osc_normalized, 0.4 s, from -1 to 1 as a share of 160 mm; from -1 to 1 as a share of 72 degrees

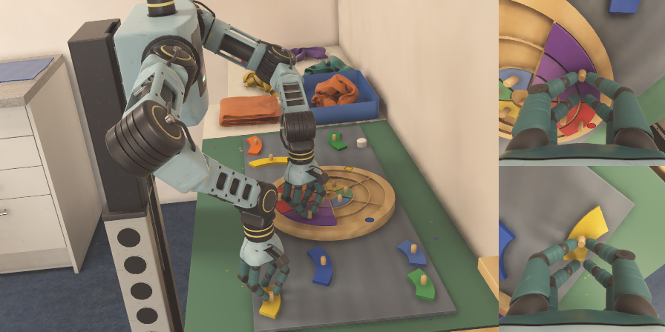R 214 -356 37, 0 0 -100, -87 -49 0, 8, tips 19 -13 131, 19 12 131, -19 10 130, -19 -10 130. L 330 -98 63, -1 1 -100, -86 -52 1, 9, tips 19 12 131, 19 -13 131, -19 -10 130, -19 10 130. Base. Camera 218 -1324 812, -1 89 -45, 99 -4 -10

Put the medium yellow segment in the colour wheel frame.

[-0.004, 0.005, 0.148, 0.000, 0.000, 0.000, 1.00, 0.000, 0.009, -0.002, 0.000, -0.007, 0.001, 0.000, -0.009, 0.001, 0.000, 0.009, -0.001, -0.001, -0.006, -0.010, -0.001, -0.001, 0.000, 0.84, 0.000, 0.024, 0.005, 0.000, -0.029, 0.011, 0.000, 0.007, 0.000, 0.000, -0.007, 0.000, 0.000, 0.000, 0.000]
